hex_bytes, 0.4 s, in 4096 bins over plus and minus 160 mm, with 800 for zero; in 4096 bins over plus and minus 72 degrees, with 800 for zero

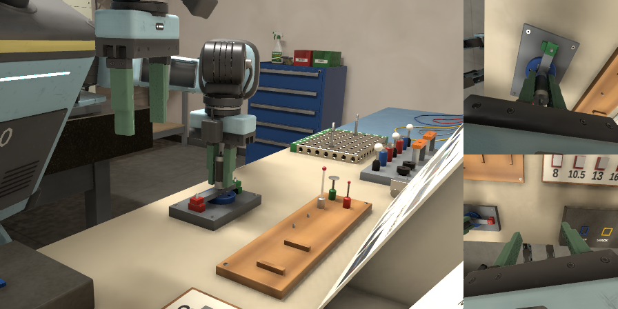R -104 98 513, 0 100 0, -31 0 -95, 70. L -12 251 751, -1 100 -1, 87 0 -49, 20. Camera 310, 1 26 96, 100 -4 0

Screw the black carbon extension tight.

8008008008008008005D28007FF804805803BC2DAF
